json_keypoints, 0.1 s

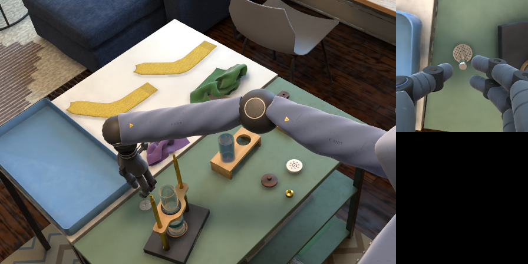R 891 291 111, 0 0 -100, -95 -32 0, 24, tips 0 -24 177, 15 23 178, -15 22 178. Camera -234 614 1576, 60 -31 -73, -56 -82 -11
{"arm": {"points": [891.6, 290.7, 230.9, 911.9, 298.0, 110.8, 870.3, 283.8, 111.0], "thumb": [0.0, -24.0, 176.5], "index": [15.2, 22.5, 178.3], "middle": [-15.2, 22.3, 178.0]}}

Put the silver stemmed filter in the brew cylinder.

{"arm": {"points": [888.3, 294.8, 226.3, 908.7, 301.9, 106.2, 867.1, 287.7, 106.3], "thumb": [0.0, -23.6, 177.1], "index": [15.2, 22.6, 178.5], "middle": [-15.2, 22.5, 178.6]}}
